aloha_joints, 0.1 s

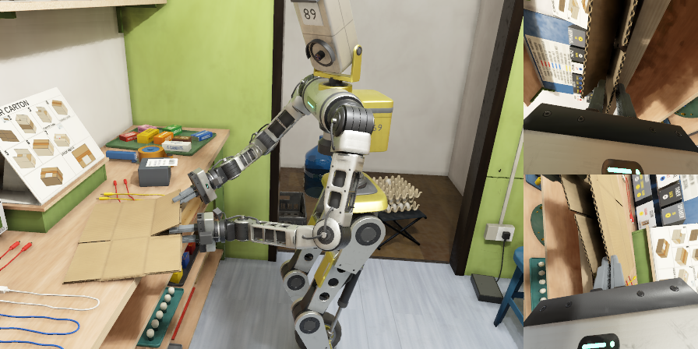R joints 34 24 -66 97 -17 -44 -16, 540 -7 48, 86 36 -36, 39 0 92, 3. L joints 10 22 -43 87 -76 -40 14, 544 149 11, 100 0 -3, -3 0 -100, 20. Torso joints 429. Base. Camera 430 1300 675, -12 -92 -38, -99 12 1
[0.173, 0.376, -0.759, 1.515, -1.332, -0.692, 0.236, 0.19, 0.590, 0.423, -1.151, 1.699, -0.302, -0.768, -0.286, 0.03, 0.429, 0.000, 0.000, 0.000]

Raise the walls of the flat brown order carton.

[0.189, 0.367, -0.758, 1.494, -1.330, -0.682, 0.239, 0.19, 0.598, 0.424, -1.155, 1.699, -0.276, -0.778, -0.295, 0.00, 0.429, 0.000, 0.000, 0.000]
